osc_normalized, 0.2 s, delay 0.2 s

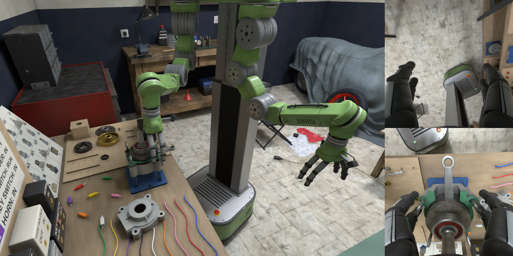R 503 77 132, 5 -1 -100, 35 94 1, 118, tips 18 -67 147, 18 67 146, -18 67 146, -18 -67 147. L 114 573 70, 0 0 -100, 85 -53 0, 126, tips 18 74 147, 18 -74 147, -18 -74 147, -18 74 147. Base. Camera 864 680 645, -58 -62 -52, -73 69 -1

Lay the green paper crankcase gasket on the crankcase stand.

[-0.002, 0.001, 0.149, 0.000, 0.000, 0.000, -0.86, 0.000, 0.000, 0.000, 0.000, 0.000, 0.000, 0.000, 0.000, 0.000, 0.000, 0.000, 0.000, 0.000, 0.000, 0.000, 0.000, 0.000, 0.000, -1.00, 0.000, 0.000, 0.000, 0.000, 0.000, 0.000, 0.000, 0.000, 0.000, 0.000, 0.000, 0.000, 0.000, 0.000, 0.000]
